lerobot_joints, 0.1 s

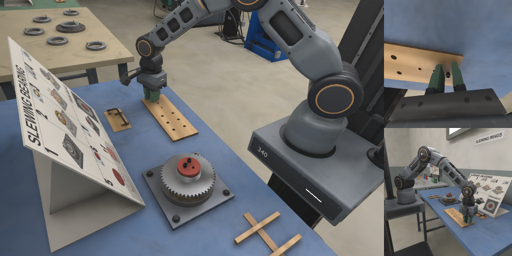R joints 58 46 85 0 48 -77, 341 -447 25, 0 0 -100, 33 -94 0, 19. Torso joints 505. Base. Camera 652 214 482, -47 -61 -63, -83 55 8
{"j1.pos": 57.8, "j2.pos": 46.3, "j3.pos": 85.2, "j4.pos": 0.1, "j5.pos": 48.2, "j6.pos": -77.4, "grip.pos": 20, "t1.pos": 505.0, "forward.pos": 0.0, "left.pos": 0.0, "turn_left.pos": 0.0}

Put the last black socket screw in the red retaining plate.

{"j1.pos": 57.8, "j2.pos": 46.3, "j3.pos": 85.2, "j4.pos": 0.1, "j5.pos": 48.2, "j6.pos": -77.4, "grip.pos": 8, "t1.pos": 505.0, "forward.pos": -0.1, "left.pos": 0.0, "turn_left.pos": 0.0}
